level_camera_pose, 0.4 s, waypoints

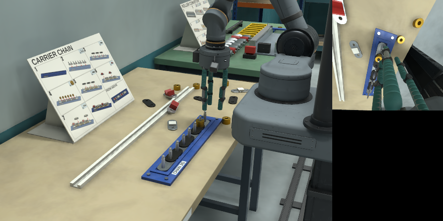R 156 535 1333, -2 100 1, 81 1 59, 46. Base. Camera 1471, 0 39 92, 100 0 0
R539634583498600501581501559046 B500500500

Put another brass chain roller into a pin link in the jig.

R568642604499600500581500559046
